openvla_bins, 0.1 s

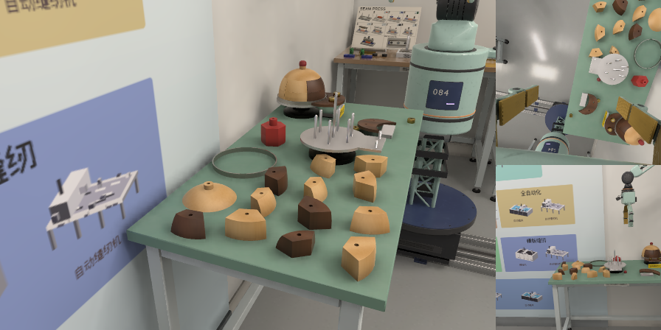R 470 -421 1060, 2 90 43, -94 -13 32, 176. Base. Camera 512, -2 -90 -43

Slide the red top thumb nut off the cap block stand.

128 128 128 128 128 128 255 125 106 133
